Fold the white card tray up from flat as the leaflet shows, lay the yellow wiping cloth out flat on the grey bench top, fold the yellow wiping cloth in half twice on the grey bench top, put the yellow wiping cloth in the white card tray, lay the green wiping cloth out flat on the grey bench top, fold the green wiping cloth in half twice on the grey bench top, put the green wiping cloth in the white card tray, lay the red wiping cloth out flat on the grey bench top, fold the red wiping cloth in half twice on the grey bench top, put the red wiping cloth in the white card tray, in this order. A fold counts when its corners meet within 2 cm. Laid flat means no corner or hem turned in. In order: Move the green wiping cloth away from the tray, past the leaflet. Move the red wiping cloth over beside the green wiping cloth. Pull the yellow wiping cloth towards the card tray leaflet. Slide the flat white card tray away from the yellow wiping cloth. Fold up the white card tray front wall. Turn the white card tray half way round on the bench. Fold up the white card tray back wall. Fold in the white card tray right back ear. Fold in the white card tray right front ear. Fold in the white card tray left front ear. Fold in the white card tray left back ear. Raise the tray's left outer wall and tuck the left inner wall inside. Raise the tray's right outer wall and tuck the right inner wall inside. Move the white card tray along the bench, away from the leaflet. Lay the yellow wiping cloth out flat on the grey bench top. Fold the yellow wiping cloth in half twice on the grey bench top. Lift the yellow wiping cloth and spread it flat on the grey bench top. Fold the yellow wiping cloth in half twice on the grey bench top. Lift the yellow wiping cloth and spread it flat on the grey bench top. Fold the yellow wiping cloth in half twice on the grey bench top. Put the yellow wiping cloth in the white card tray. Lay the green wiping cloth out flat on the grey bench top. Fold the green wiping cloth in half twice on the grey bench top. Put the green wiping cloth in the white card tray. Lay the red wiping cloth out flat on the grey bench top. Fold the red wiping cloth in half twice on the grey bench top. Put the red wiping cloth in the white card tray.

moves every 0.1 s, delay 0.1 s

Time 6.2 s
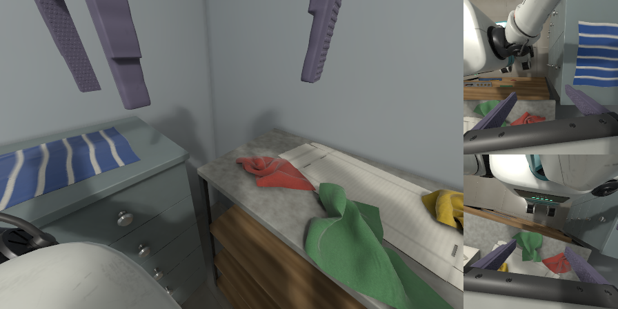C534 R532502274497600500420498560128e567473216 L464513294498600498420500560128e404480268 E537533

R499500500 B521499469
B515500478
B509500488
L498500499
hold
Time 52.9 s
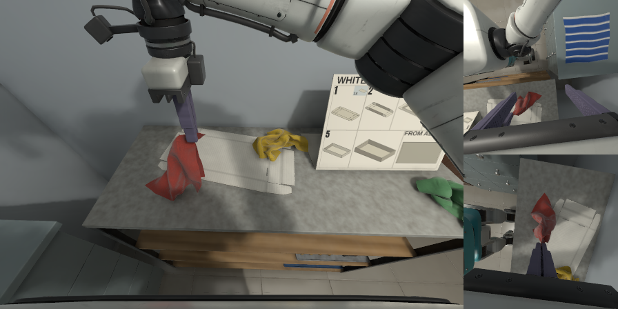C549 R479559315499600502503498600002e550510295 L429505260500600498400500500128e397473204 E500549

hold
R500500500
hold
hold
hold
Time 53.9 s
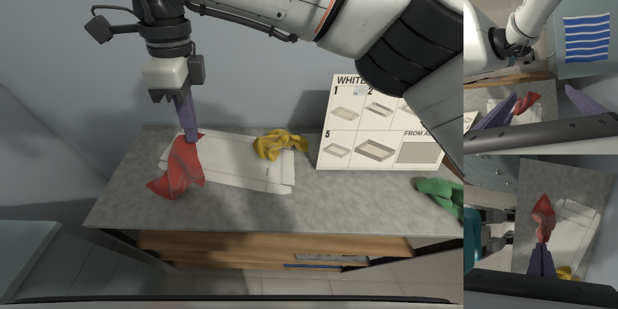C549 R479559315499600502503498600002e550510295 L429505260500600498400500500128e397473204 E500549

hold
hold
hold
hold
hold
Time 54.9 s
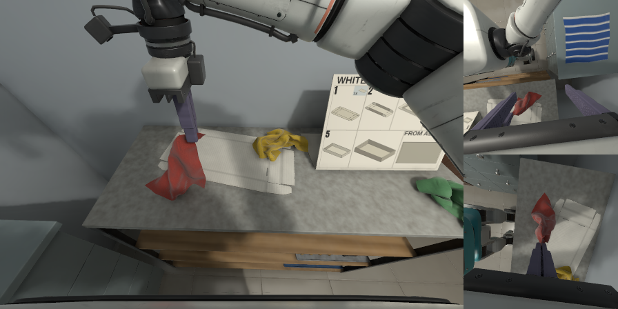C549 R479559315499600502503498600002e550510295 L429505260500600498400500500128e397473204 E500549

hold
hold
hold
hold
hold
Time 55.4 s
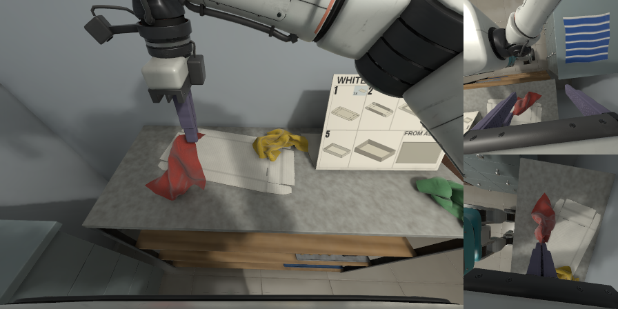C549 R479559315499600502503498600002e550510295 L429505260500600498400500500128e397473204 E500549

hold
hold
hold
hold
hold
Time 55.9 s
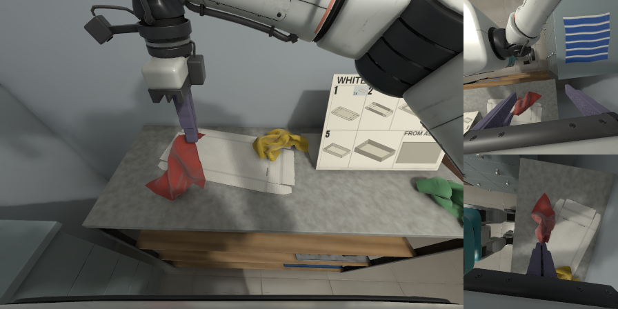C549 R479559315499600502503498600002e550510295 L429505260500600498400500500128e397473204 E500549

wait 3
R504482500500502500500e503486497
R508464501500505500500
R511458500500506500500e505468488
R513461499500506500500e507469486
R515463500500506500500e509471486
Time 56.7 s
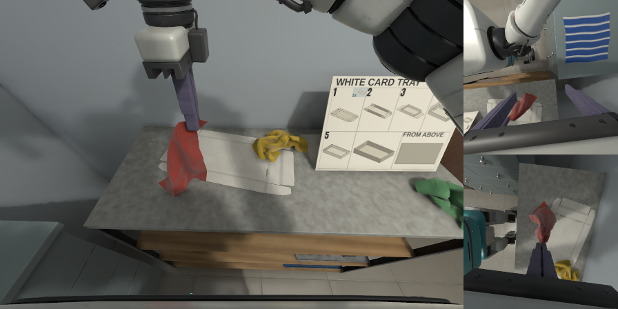C549 R482548315499600502508498600002e551502292 L430506260500600498400500500128e396473204 E500549

R517469500500506500500e509476487
R518476500500506500500e512480489
R519483500500506500500e515484491
R521489500500506500500
R524494500499507500500
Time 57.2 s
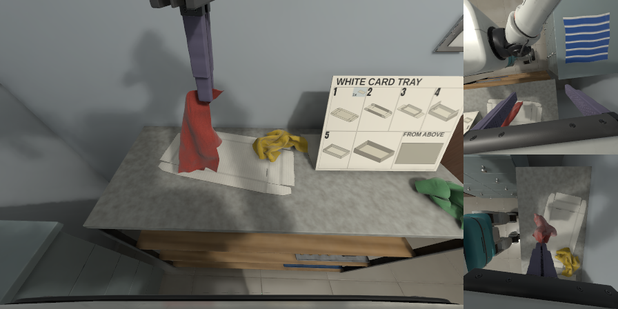C549 R490533315499600503518497598002e558489285 L430506260500600498400500500128e396473204 E500549

R527495499499508500500
R529494499500509499500
R532495499500508499500
R535496498500508500500e531496491
R539496497500508500500e534491485
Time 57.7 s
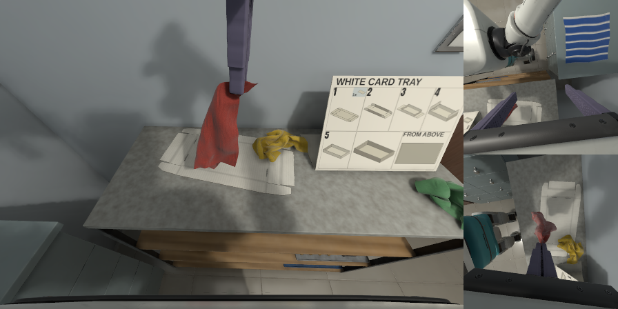C549 R507529315500600503534498594002e571488284 L429506260500600498400500500128e396473204 E500549

R542496496500508500500e535491483
R544497496499508500500
R547498496499509499500
R550498497500508499500
R551498497500508499500e536502478
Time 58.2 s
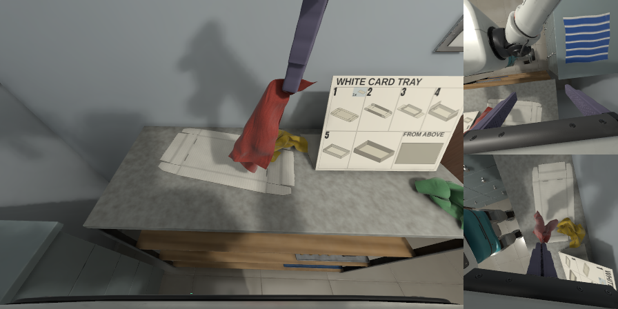C549 R530528313500600502548498588002e591486276 L430506260500600498400500500128e396473204 E500549

R553498496499508500500e535500473
R551498496500508500500
R532499497500505499500
R511500499
hold
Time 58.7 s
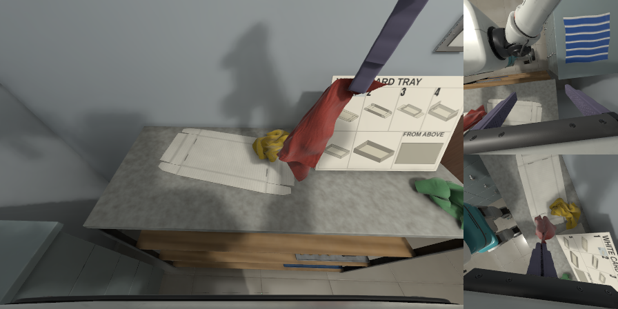C549 R555527311500600503559498580002e608489265 L429506260500600498400500500128e396473204 E500549

hold
hold
hold
hold
hold
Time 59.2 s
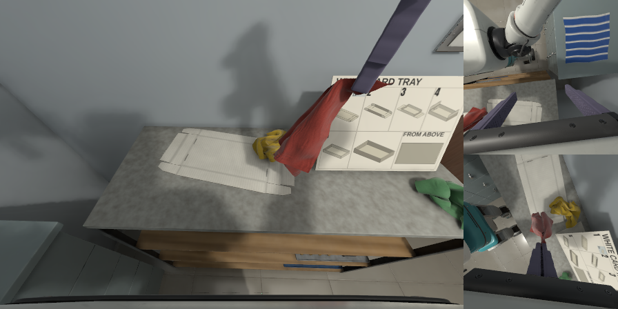C549 R555527311501600503559497580002e608489265 L429506260500600498400500500128e396473204 E500549

hold
hold
hold
R520500497500497500500e512499485
R541501493500494500500
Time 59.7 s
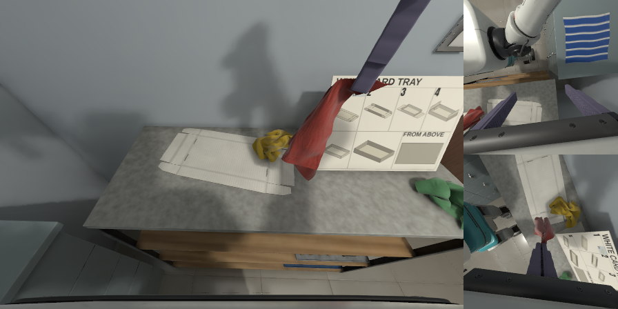C549 R555527311501600503559497580002e608488265 L429506260500600498400500500128e396473204 E500549

R550501491500494501500e527510473
R548503492500494500500e523509474
R543504492500493500500
R540506492500493499500
R539506493500494499500
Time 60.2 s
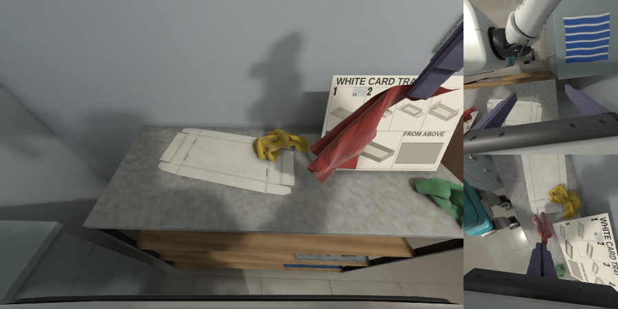C549 R577528308500600503551498586002e621493252 L429506260500600498400500500128e396473204 E500549

R536506494500494499500e515515486
R532508494499493499500
R529510494499493499500e510510485
R526510496500494500500
R523508498500494500500e507507488
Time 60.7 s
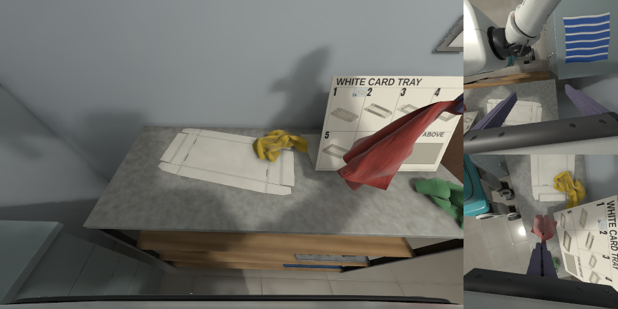C549 R598533304500600502538498592002e630502245 L429506260500600498400500500128e396473204 E500549

R520509498500493499500
R516511499500493499500
R512516499500494500500
R510521500500495500500
R508528500500495499500
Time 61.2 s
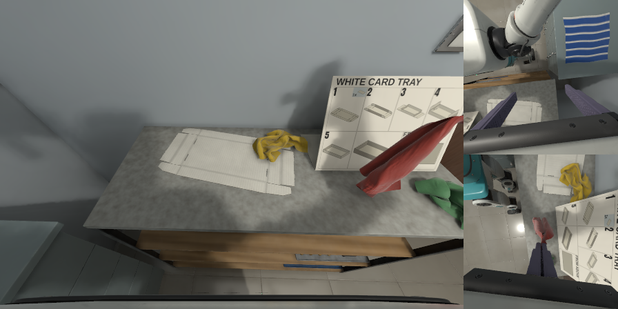C549 R607539303499600503527498596002e633508240 L429506260500600498400500500128e396473204 E500549

R507534500500494499500
R506538499500494500500
R506539499500494500500
R506539499500494500500
R507537499500495500500
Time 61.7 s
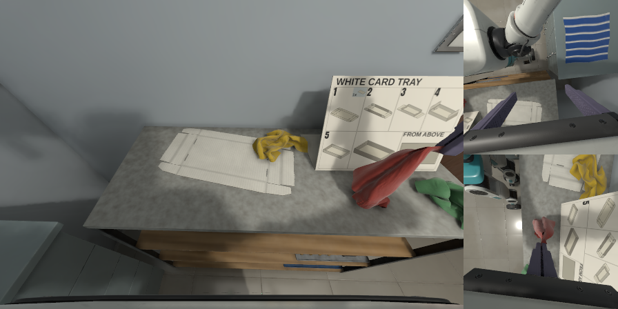C549 R611557303500600502516498599002e637519236 L429506260500600498400500500128e396473204 E500549

R508535499500496500500
R510532500500497500500
R510531500500497500500
R511530499500497500500
R512529499500497500500
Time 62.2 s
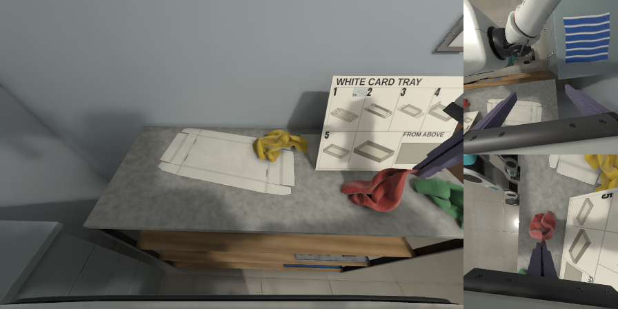C549 R615575303499600502509498600002e639527232 L429506260500600498400500500128e396473204 E500549

R512528499501497500500
R512526499501497500500
R512525499500498500500
R512523500500499500500
R511522501
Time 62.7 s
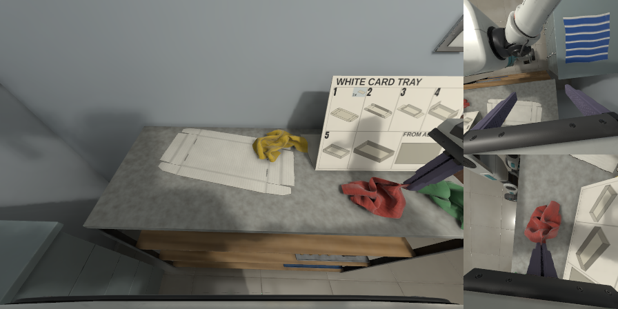C549 R622591302499600502503498600002e640532229 L429506260500600498400500500128e396473204 E500549

R512519501
R512518501
R512517501
R511516500
R511514499
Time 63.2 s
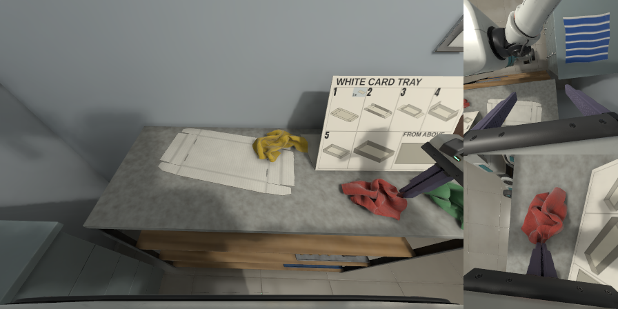C549 R629602302499600502503498600002e640534228 L429506260500600498400500500128e396473204 E500549

R510513499
R506508500
hold
hold
hold
hold
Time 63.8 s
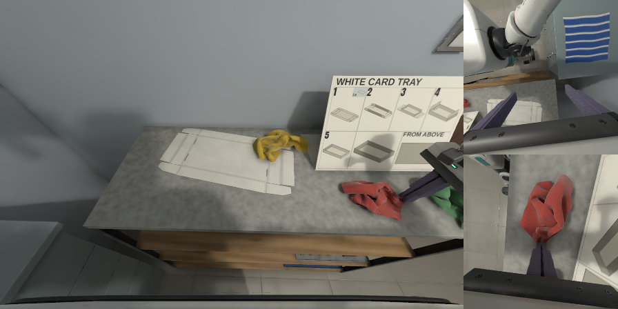C549 R633607302499600502503498600002e640534227 L429506260500600498400500500128e396473204 E500549

hold
R500500500500500500537
hold
hold
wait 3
R500498500
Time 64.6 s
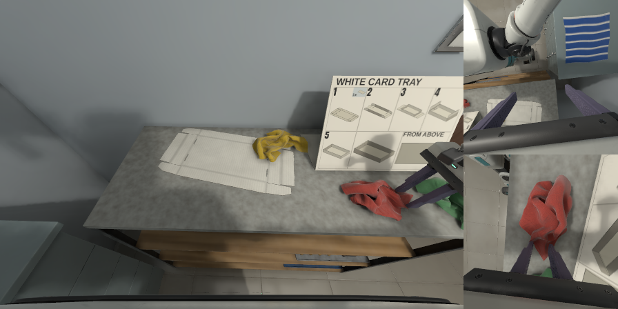C549 R633607302499600502503498600039e640534227 L429506260500600498400500500128e396473204 E500549

R500494500
R500488500
R500482499
R500478500
R500477500
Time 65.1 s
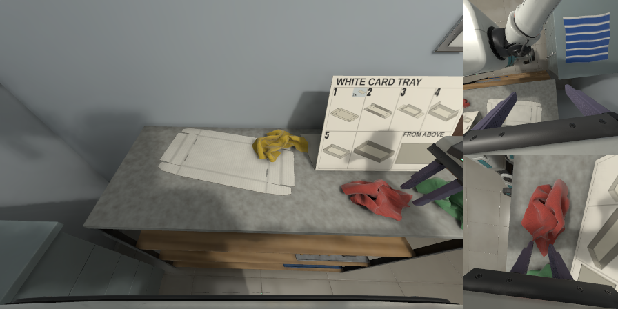C549 R633601302499600502503498600039e640534226 L429506260500600498400500500128e396473204 E500549

R498477500500501500504
R496478501500505500500
R492479503500508500508
R487478504499509500500
R481478504499509500504
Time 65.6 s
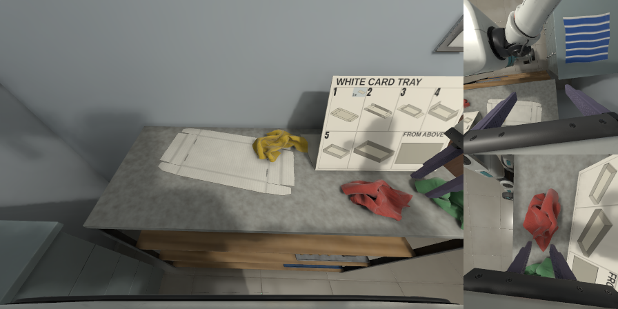C549 R631590303499600503509497600047e640533227 L429506260500600498400500500128e396473204 E500549

R475477505500509500500
R471477506500509500504
R468476507500510501500
R465476509500509501504
R462476509500509500500
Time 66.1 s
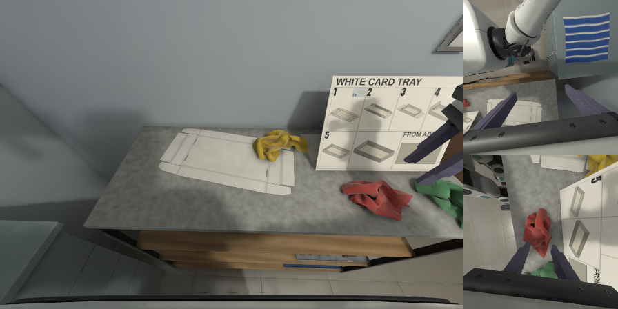C549 R615576306500600503529497596060e639527234 L429506260500600498400500500128e396473204 E500549

R468480508500507500500
R484490504
R496498501500501501500
hold
hold
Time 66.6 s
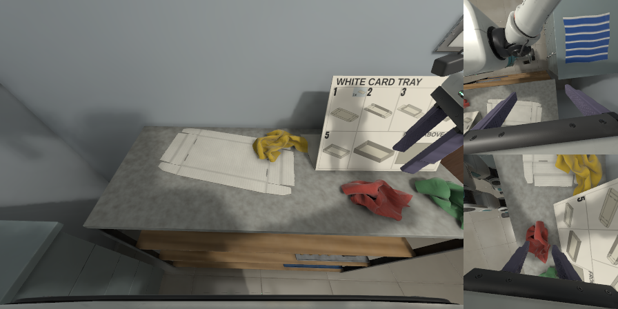C549 R605570308500600503537498593059e636521242 L429506260500600498400500500128e396473204 E500549

R484501502500499500506
R468501504500497500512
R463501505500496500500
R464501506500497500518
R465501508500497500500
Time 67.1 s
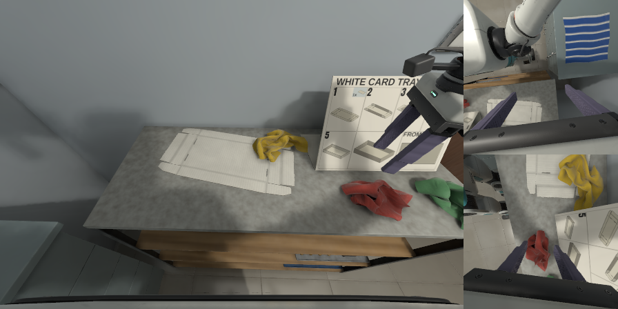C549 R592570310500600503533498594077e634518247 L429506260500600498400500500128e397473204 E500549

R467501511500497501505
R467500513500496501500
R467499514500496501506
R468500514500497500500
R469500516501497500506e480489523
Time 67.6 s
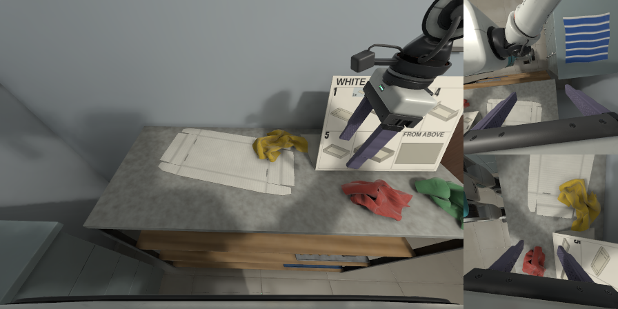C549 R574570316500600502527498596088e626512260 L429506260500600498400500500128e396473204 E500549

R469499517501497501500
R470499517500497501505
R471500517500497500500
R472501518501496500503
R471505522501495500500
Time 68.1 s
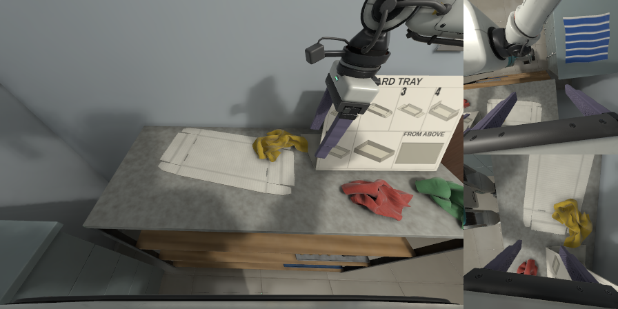C549 R557570326500600502521498598103e614507274 L430506260500600498400500500128e397473204 E500549

R470510526500495501500
R470517533500495501500e466504526
R470522538501494500505
R472526538501494500500
R475528535501494500500
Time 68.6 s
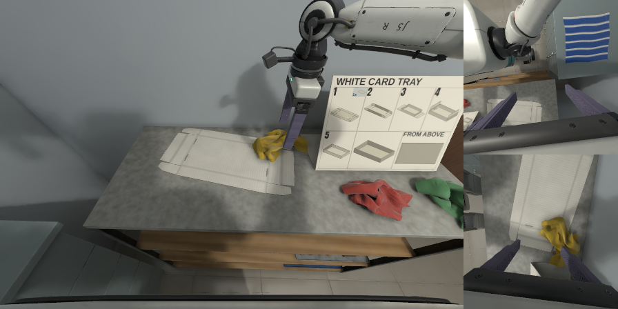C549 R541578342499600501511499599107e596509287 L430506260500600498400500500128e397473204 E500549

R482528528501494500500
R488528519501495500500
R494525510502497500500
R498523503502499500505
R500521500
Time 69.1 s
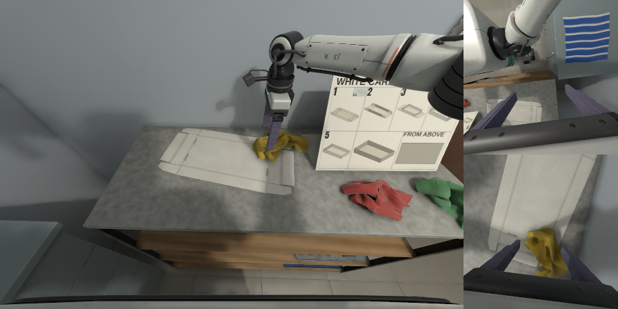C549 R533593353499600502503498600107e582519296 L429506260500600498400500500128e397473204 E500549

R501521500
R502521500
R502521500
R501521500
R501519500
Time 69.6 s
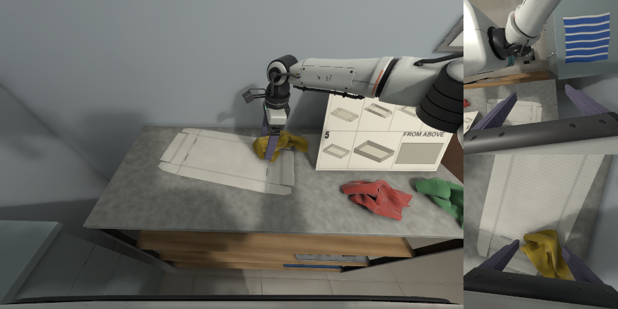C549 R534604353499600502503498600112e582524296 L429506260500600498400500500128e396473204 E500549

R500512501
R500504500500500500503
hold
hold
hold
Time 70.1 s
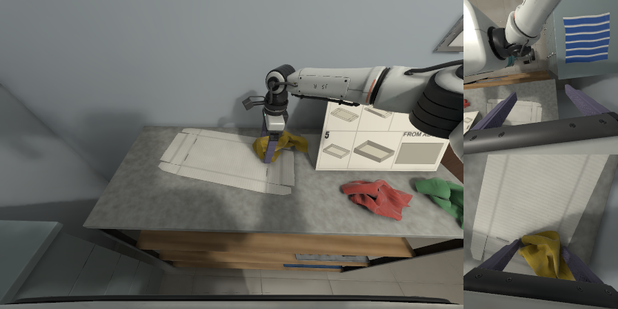C549 R534608353499600502503498600112e582527297 L429506260500600498400500500128e397473204 E500549

R500500500500500500503
R500500500500500500494
hold
hold
R500500500500500500460
R500500500500500500460
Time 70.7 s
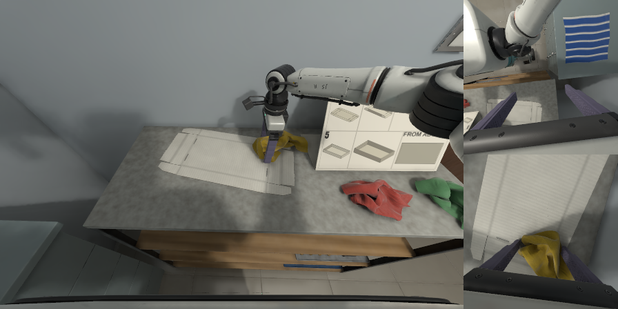C549 R534608353499600502503498600100e582527297 L429506260500600498400500500128e396473204 E500549

R500500500500500500490
R500500500500500500490
R500500500500500500490
R500500500500500500490
hold
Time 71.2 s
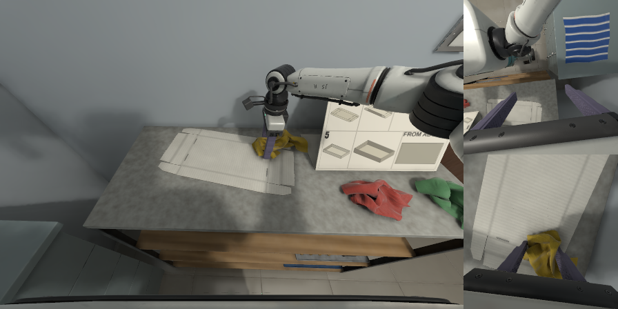C549 R534608353499600502503498600079e582527297 L429506260500600498400500500128e396473204 E500549

R500500500500500500490
R500500500500500500490
R500500500500500500490
R500500500500500500490
R500500500500500500490
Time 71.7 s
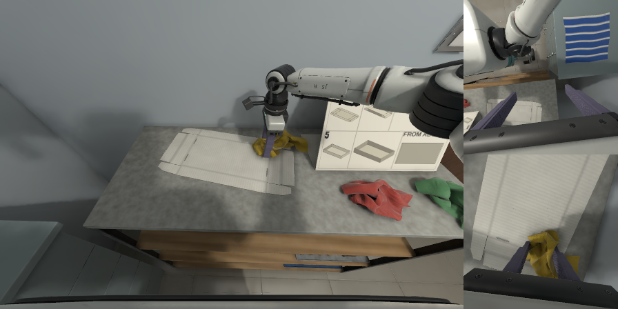C549 R534608353499600502503498600049e582527297 L430506260500600498400500500128e396473204 E500549

R500500500500500500490
R500500500500500500490
R500500500500500500490
R500500500500500500490
R500500500500500500490
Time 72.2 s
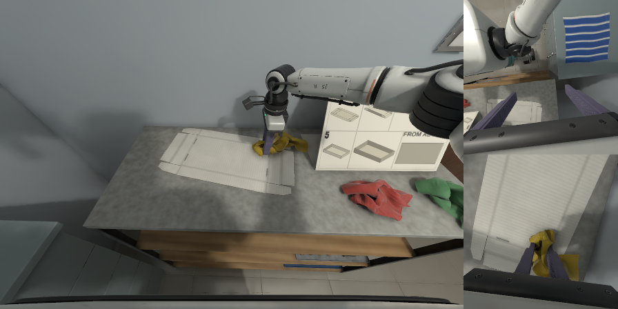C549 R534608353499600503503498600027e582527297 L429506260500600498400500500128e396473204 E500549

R500500500500500500490
R500500500500500500490
R500500500500500500491
R500500500500500500494
hold
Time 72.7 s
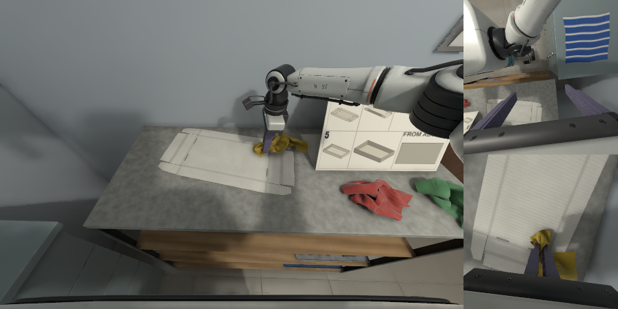C549 R534608353499600503503497600005e582527297 L430506260500600498400500500128e397473204 E500549

hold
hold
hold
R500500500500500500490
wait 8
R501487502501500500500
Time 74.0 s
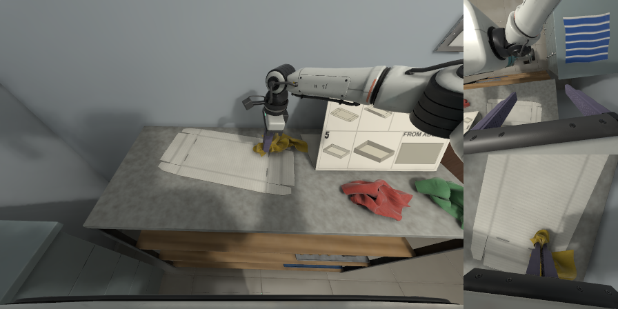C549 R534608353499600503503497600004e582527297 L429506260500600498400500500128e396473204 E500549

R502475503502500500500
R502470504503500500500
R502473505503500500500
R502477507503500500500
R503481508503500500500e501488497
